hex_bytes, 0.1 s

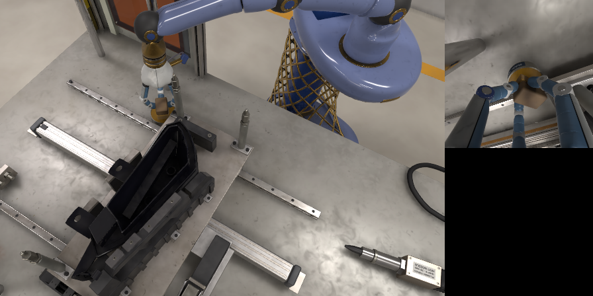R -167 807 593, -2 99 -11, 15 -11 -98, 26, tips 0 -10 146, 23 13 146, -23 13 146. Camera 1669, 2 88 47, 100 -2 0

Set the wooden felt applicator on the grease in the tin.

7FF8037E9800800800D3D8007BC81E8BF83D84774B82B83E
